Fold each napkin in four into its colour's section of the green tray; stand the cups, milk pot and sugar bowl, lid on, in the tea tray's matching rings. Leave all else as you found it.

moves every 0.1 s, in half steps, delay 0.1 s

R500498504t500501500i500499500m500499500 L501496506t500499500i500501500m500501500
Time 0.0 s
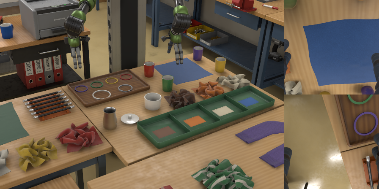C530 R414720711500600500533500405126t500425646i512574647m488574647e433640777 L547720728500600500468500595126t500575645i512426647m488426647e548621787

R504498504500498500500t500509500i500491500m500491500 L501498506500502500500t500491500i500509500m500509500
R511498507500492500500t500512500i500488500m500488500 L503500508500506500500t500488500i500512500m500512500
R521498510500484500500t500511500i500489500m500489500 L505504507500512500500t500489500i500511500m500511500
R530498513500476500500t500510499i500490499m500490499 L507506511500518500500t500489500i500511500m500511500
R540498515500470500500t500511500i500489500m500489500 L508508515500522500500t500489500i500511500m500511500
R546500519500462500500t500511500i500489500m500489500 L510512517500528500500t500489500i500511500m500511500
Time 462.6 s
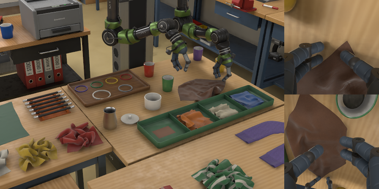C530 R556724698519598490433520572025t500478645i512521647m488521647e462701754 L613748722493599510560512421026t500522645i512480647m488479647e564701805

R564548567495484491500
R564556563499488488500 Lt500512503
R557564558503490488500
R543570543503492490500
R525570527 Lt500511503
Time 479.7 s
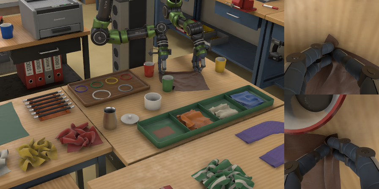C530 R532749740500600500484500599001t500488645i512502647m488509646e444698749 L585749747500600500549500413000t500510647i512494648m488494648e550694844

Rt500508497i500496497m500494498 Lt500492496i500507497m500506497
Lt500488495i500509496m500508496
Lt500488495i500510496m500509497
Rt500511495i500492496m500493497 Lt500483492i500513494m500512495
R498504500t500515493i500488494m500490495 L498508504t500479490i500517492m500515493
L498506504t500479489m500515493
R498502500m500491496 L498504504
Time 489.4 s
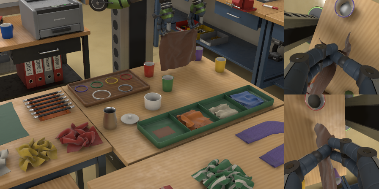C530 R531692744487597521450476583000t500491644i512503646m488503644e445651753 L576692771487597521575523438000t500505644i512501645m488496647e551641855

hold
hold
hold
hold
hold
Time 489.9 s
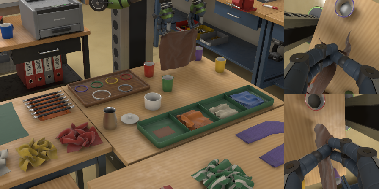C530 R531692744487597521450476583000t500491644i512503646m488503644e445651753 L576692771487597521575523438000t500505644i512501645m488496647e551641855

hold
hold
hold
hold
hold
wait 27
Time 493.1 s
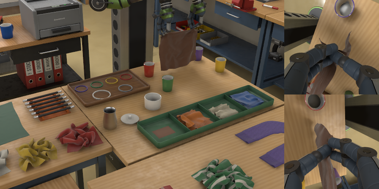C530 R531692744487597521450476583000t500491644i512503646m488503644e445651753 L576692771487597521575523438000t500505644i512501645m488496647e551641855

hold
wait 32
R500500500502498500500 L500506500
R500502498504498502500 L500512498502502502500
R503506494506500503500 L501520494506502503500
R507510489506500503500 L505522489509502505500
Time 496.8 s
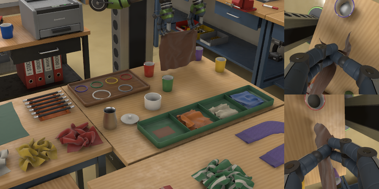C530 R531692744487597522450475583000t500491644i512503646m488503644e445651753 L576693771487597521575523438000t500505644i512501645m488496647e551641854

R513514476509500505500 L513522476509502505500
R520516465509500505500 L520520465509502505500
R525518455509500505500 L527518455509502505500
R530518450507500505500 L530516450509500505500
R528518450506500503500 L530516450507500505500
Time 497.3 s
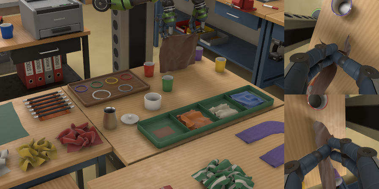C530 R534695740484595527451469581000t500491644i512503646m488503644e451652755 L578697767484595527573530438000t500505644i512501645m488496647e551646845

R529518452504500504500 L529518452504500504500
R527518455 L527518455
R525518457502500502500 L527518457502500502500
R525520457 L525518457502500502500
R525520459502500502500 L525520457
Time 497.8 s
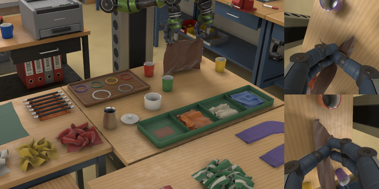C530 R539699730482593531452464580000t500491644i512503646m488503644e460653754 L584701757482593531572534440000t500505644i512501645m488496647e553650832

R525522457500500500500 L525522459
R525522459 L525522459498500498500
R523524459496500496500 L523524459496500496500
R524524461494500497500 L522524461496500496500
R522526461493500495500 L522526461493500495500
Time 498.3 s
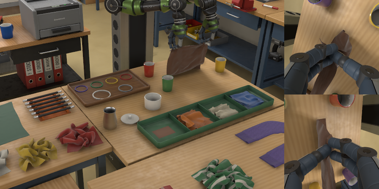C530 R544703722481593531452463580000t500491644i512503646m488503644e467653751 L589705749481593531572535440000t500505644i512501645m488496647e556652822

R522528463493500495500 L522528463493500495500
R522530461491500495500 L522530463491500495500
R520530463489500493500 L522530463489500493500
R520532465487500491500 L520532465487500491500
R518532468485500490500 L518532468485500492500
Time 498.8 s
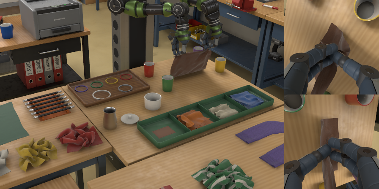C530 R549709713484595527451469581000t500491644i512503646m488503644e471653750 L594711741484595527573529438000t500505644i512501645m488496647e558653817

R517532472485500490500 L517532472485500492500
R515530474485500492500 L515530474485500492500
R512526480487500493500 L512524480487500491500
R508518485489500495500 L508518485489500493500
hold
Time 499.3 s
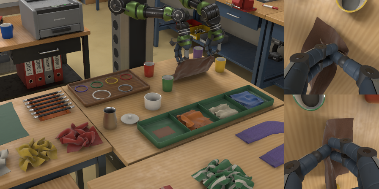C530 R553716707490598517449480584000t500491644i512503646m488503644e472653749 L598718734490598518574519436000t500505644i512501645m488496647e559653816

L502506498
R500502500498500498500
hold
hold
hold
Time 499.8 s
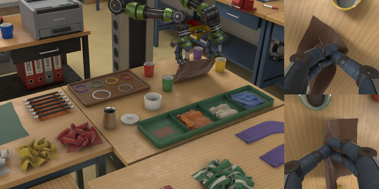C530 R554717706491599515449483584000t500491644i512503646m488503644e472653749 L599719733491598515575516435000t500505644i512501645m488496647e558653816

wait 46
R500502498 L502502496
R502506496498502498500 L505506491496498498500
R505512491494504497500 L508514485494498497500
R507516491491506495500 L512518482491496495500
R507522493489508493500 L512524482489496493500
